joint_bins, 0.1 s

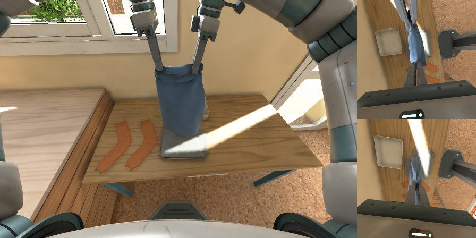R joints 107 25 -77 92 -71 101 -18, 592 -63 501, 0 14 -99, -100 1 0, 8. L joints 119 26 -94 91 119 -91 -24, 593 75 513, 0 -14 -99, -100 0 0, 5. Torso joints 706. Base. Head 0 49. Camera 135 0 728, 66 0 -76, 0 -100 0

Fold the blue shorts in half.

128 128 128 128 128 128 128 11 128 128 128 128 128 128 128 0 128 128 128 128 128 128
